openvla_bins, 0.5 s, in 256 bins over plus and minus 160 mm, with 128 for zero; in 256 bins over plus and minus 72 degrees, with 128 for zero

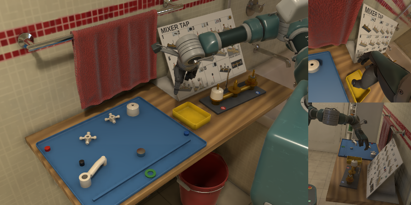R 84 -62 1078, -14 79 60, 21 -57 80, 60, tips 15 9 124, 24 84 125, 6 84 125, -10 40 66, -21 39 59. Base. Camera 698, 1 -82 -57

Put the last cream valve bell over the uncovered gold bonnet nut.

66 144 122 130 134 141 159 128 128 128 128 128 128 128 128 128 128 128 128 128 128 128 128 128 128
